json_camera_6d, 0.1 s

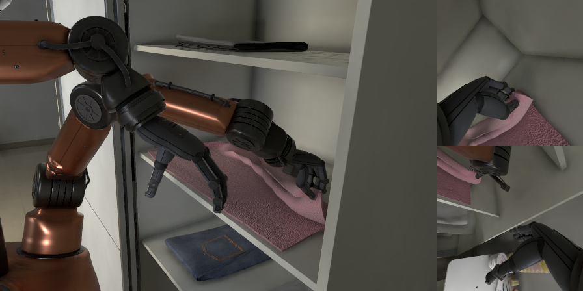R -47 69 473, -3 95 30, 98 9 -17, 81, tips 13 -10 103, 18 89 104, 3 90 105, -11 90 102. L 189 99 689, 21 90 38, -85 36 -38, 0, tips 15 -38 101, 22 -50 105, 3 -51 105, -11 -48 103. Camera 1373, 3 -95 -30
{"right": {"position": [-0.047, 0.069, 0.473], "rotation": [0.190, -0.291, 0.938, 0.981, 0.089, -0.171], "gripper": 0.081, "thumb": [0.013, -0.010, 0.103], "index": [0.018, 0.089, 0.104], "middle": [0.003, 0.090, 0.105], "ring": [-0.011, 0.090, 0.102]}, "left": {"position": [0.189, 0.099, 0.689], "rotation": [0.483, 0.242, -0.841, -0.850, 0.361, -0.384], "gripper": 0.000, "thumb": [0.015, -0.038, 0.101], "index": [0.022, -0.050, 0.105], "middle": [0.003, -0.051, 0.105], "ring": [-0.011, -0.048, 0.103]}}

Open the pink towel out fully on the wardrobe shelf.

{"right": {"position": [-0.047, 0.069, 0.473], "rotation": [0.190, -0.292, 0.937, 0.981, 0.088, -0.171], "gripper": 0.081, "thumb": [0.013, -0.010, 0.103], "index": [0.018, 0.089, 0.104], "middle": [0.003, 0.090, 0.105], "ring": [-0.011, 0.090, 0.102]}, "left": {"position": [0.172, 0.128, 0.684], "rotation": [0.523, 0.255, -0.813, -0.845, 0.278, -0.456], "gripper": 0.000, "thumb": [0.016, -0.058, 0.090], "index": [0.017, -0.034, 0.097], "middle": [0.004, -0.041, 0.101], "ring": [-0.010, -0.041, 0.100]}}
